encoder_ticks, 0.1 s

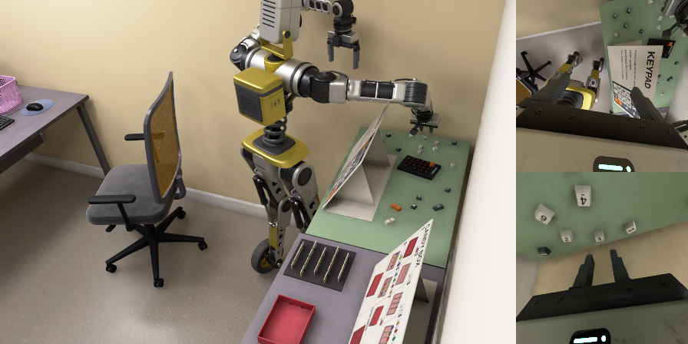R joints 85 58 -123 83 -102 20 20, 544 -352 54, 52 16 -84, -29 96 0, 30. L joints 125 -9 -82 86 125 -93 99, 260 -131 422, 0 0 -100, 0 -100 0, 110. Torso joints 478. Base. Camera -1010 -1199 1197, 47 64 -61, 74 -66 -12
3015,2705,643,2994,888,2279,2278,30,3474,1944,1112,3025,3467,985,3169,110,478,0,0,2048

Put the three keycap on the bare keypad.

3015,2705,644,2996,879,2279,2286,30,3474,1944,1112,3024,3467,985,3169,110,478,0,0,2048
